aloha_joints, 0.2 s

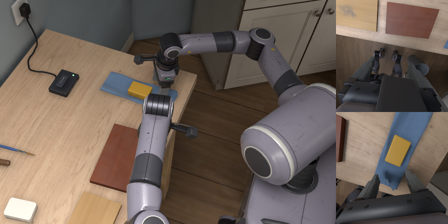R joints 87 56 -81 90 -96 90 1, 508 -343 59, 13 0 -99, 53 -84 7, 71. L joints 112 6 -88 83 -68 97 -102, 403 -11 190, 0 0 -100, 0 -100 0, 94. Torso joints 343. Camera 217 584 1215, 16 -58 -80, -94 -34 6
[1.961, 0.110, -1.540, 1.441, -1.194, 1.690, -1.782, 1.00, 1.517, 0.975, -1.421, 1.576, -1.676, 1.572, 0.025, 0.75, 0.343]

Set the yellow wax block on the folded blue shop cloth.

[1.961, 0.110, -1.539, 1.442, -1.194, 1.690, -1.780, 1.00, 1.529, 0.953, -1.427, 1.526, -1.605, 1.676, -0.104, 0.75, 0.343]
